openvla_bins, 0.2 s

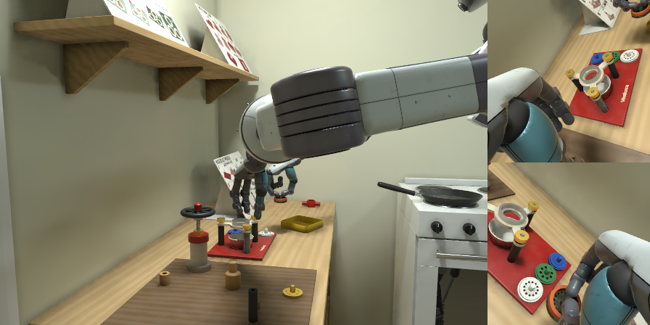R 137 129 1519, 1 99 12, -100 1 0, 0, tips 25 44 134, 27 70 136, 9 56 79. L 20 134 1137, 1 99 12, 52 10 -85, 49, tips 21 -23 153, 30 -93 155, 6 -93 154. Base. Camera 457, -1 -99 -12

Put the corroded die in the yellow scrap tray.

145 128 148 128 125 128 0 128 128 128 128 128 128 128 128 128 128 128 128 128 128 128 106 128 128 128 128 128 128 128 128 128 128 128 128
